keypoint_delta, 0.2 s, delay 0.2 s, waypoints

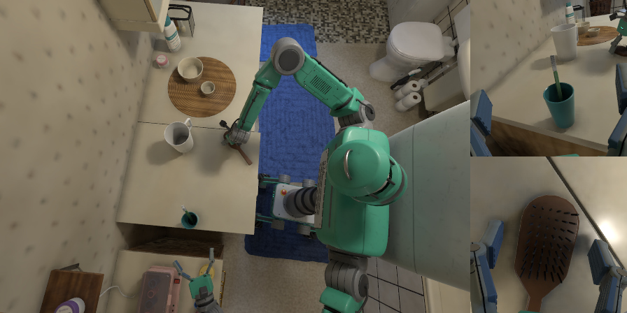R -14 1074 384, -18 95 25, 81 0 58, 88. L -149 880 -135, -33 6 94, 95 0 33, 116. Camera 1091, 0 97 26, 100 0 0

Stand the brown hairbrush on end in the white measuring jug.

R500505503531500521466501474 L499499500502501499501503500
